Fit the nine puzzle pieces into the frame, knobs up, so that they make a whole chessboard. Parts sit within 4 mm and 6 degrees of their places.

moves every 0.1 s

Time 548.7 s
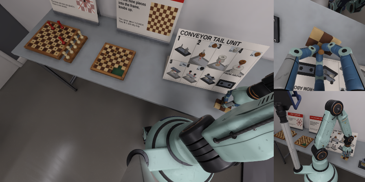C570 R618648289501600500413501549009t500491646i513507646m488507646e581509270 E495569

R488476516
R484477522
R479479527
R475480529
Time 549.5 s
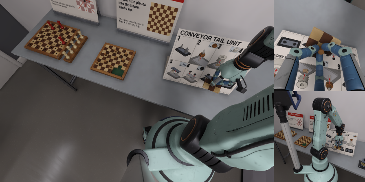C570 R596629312501600499413502550009t500492646i513507646m488507646e562503264 E495569

R459491526
R457495523501499502500t500508496i486494492m514494492
R454497520501498502500
R454499518500498501500
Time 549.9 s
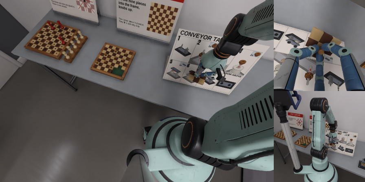C570 R579627320501600499412501548009t500491646i513507646m488507646e557503263 E495569

R454501517500498501500
R454502518501498502500
R454501517501498502500
R453501517500498502500
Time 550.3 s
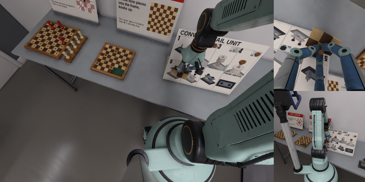C570 R557627328501600500411501545009t500491646i513507646m488507646e554503266 E495569

R452502516500497501500
R452503516
R452505515500498502500
R453507515500498502500
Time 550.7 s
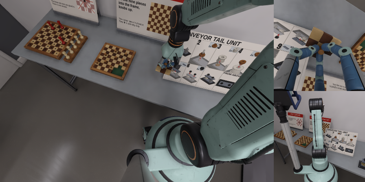C570 R536628334500600499409501542009t500491646i513507646m488507646e549505272 E495569

R454509513500498502500
R453511511501498502500
R453512511501498501500
R454512511500498501500
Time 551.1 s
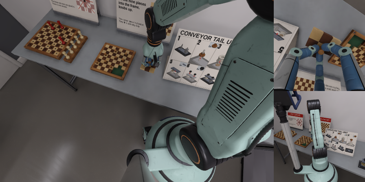C570 R519632339500600500408500540009t500491646i513507646m488507646e542509281 E495569

R454512512500497501500
R454512512
R453512512500498502500
R453512511500498502500
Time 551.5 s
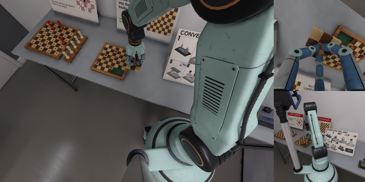C570 R496638344499600499407500537008t500491646i513507646m488507646e532515289 E495569

R455512512500498501500
R457512512
R461513510
R467515508
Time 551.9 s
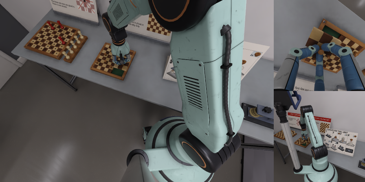C570 R478643348499600499407500536008t500491646i513507646m488507646e521523295 E495569

R474519506
R481522505
R490524503
R496523501
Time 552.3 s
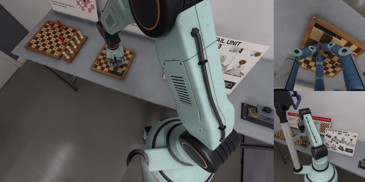C570 R471653350499600499407500536008t500491646i513507646m488507646e514531300 E495569

R499521500
R501517500
R501514500
R500511500
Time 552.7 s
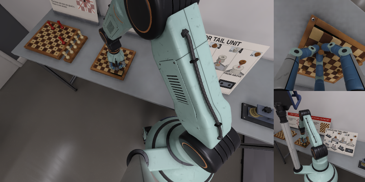C570 R471660350499600499407499536008t500491646i513507646m488507646e511535303 E495569

R499507500
R499504500
Rt500507496i486495492
hold
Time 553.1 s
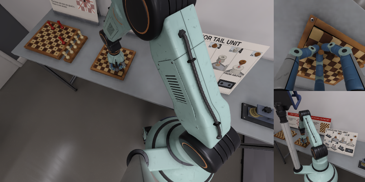C570 R471662350499600499407499536008t500491646i512507645m488507646e511536304 E495569

hold
R500501499502501500500
R500501498504501499500
R500501498504501499500
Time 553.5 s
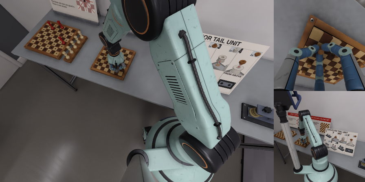C570 R471662350499600502407498536008t500491646i512507645m488507646e510536303 E495569

R499501498503501499500
R500501499502500499500
R500501500
R500501500
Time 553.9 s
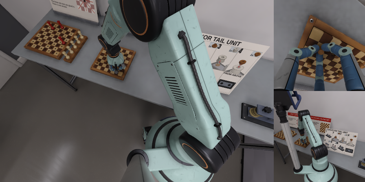C570 R471662349500600505407498537008t500491646i512507645m488507646e510535302 E495569

hold
hold
R500501500
R500502501499501500500
hold
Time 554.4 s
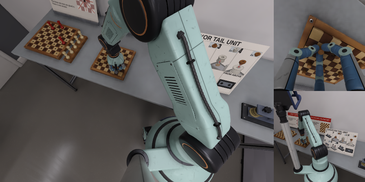C570 R471663349500600505407499537008t500491646i512507645m488507646e509536303 E495569

R501501501498500501500
R501501500497500501500
R500501501
R499501501499500501500
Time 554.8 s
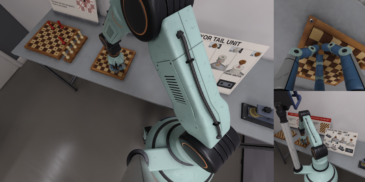C570 R471663350500600502407499537008t500491646i512507645m488507646e510537304 E495569

hold
hold
hold
R501501499
R501502499499500500500
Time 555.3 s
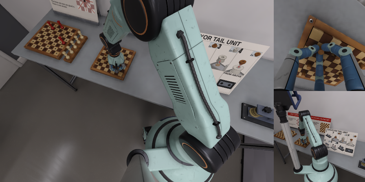C570 R471664349499600501407499537008t500491646i512507645m488507646e510537304 E495569

R500503500
R500503501
R500503500t500506498i486496493m515494492
R500503500
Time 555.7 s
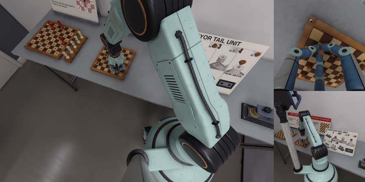C570 R471665350499600500407499537008t500491646i512507645m488507646e510538305 E495569

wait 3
Rt500503498i493498496m508497496
Rt500499500i500499500m501500500
Rt500498500i502501500m498501500
Rt500496500i503502500m497502500
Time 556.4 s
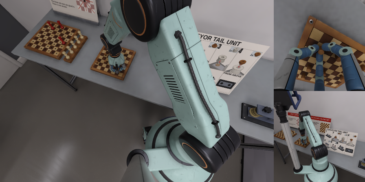C570 R471666350499600501407499537011t500490646i514507646m487508646e509538305 E495569

Rt500486500i509506500m491505500
Rt500484500i512508500m487507500
Ri508505501m492505500
Ri503501501m497502500
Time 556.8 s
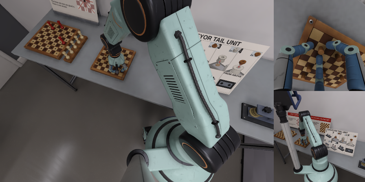C570 R471666350499600501407499537037t500475646i524514646m477514646e509538305 E495569

hold
Ri499499500
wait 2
R500496500
R501491499
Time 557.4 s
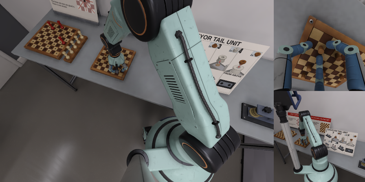C570 R471664350499600501407499537037t500473646i523513646m477514646e510538305 E495569

R501483499
R500475499
R500466499
R501463499
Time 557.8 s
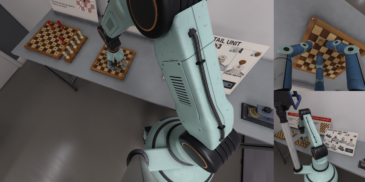C570 R471652349499600501407499537037t500473646i523513646m477514646e513532301 E495569

R501475499
hold
R500500501
hold
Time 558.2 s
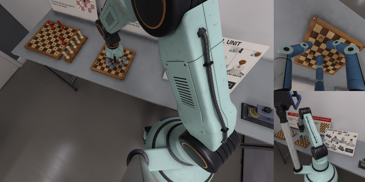C570 R472648349499600501407499537037t500473646i523513646m477514646e515529298 E495569

hold
hold
R504482494t500487500i511507500m489506500
R508464487t500476500i521513500m478512500
R511459479500501500500t500466500i530518500m469517500
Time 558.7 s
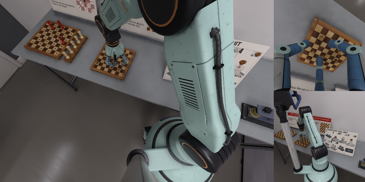C570 R473643347499600501407499537048t500467647i527516647m473516646e518523294 E495569

R513463475500502499500t500463500i534519500m466519500
R514466474t500469500i531518499m469518499
R515467473499502499500t500481500m480512499
R516468473
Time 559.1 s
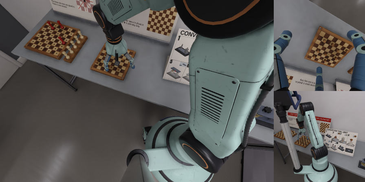C570 R480625335499600501408499540141t500422647i569540647m431539647e527513281 E495569

R515469474499501499500t500494499
R513474477499501499500
R510480483t500498499
R506486489499501500500t500501500
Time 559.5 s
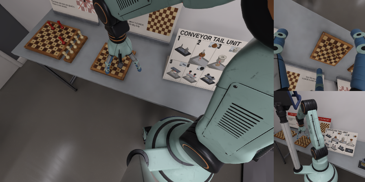C570 R485615327500600501409500541142t500417646i571541646m429541646e536507271 E495569

R503492493
R501497497
R500499499
hold
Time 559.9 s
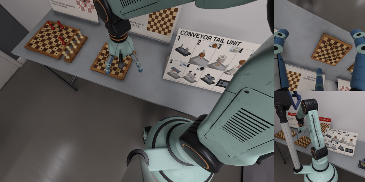C570 R486612324500600500409500542142t500418646i571541646m429541646e538506268 E495569

hold
hold
hold
hold
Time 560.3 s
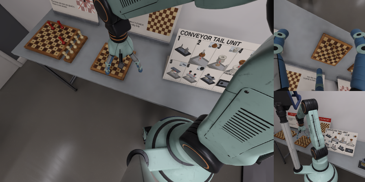C570 R486612324500600500409500542142t500418646i571541646m429541646e538506269 E495569

hold
hold
hold
hold
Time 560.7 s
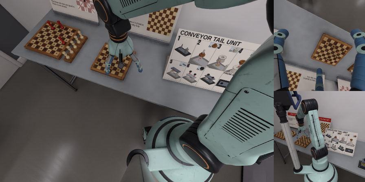C570 R486612324500600500409500542142t500418646i571541646m429541646e538506269 E495569

done
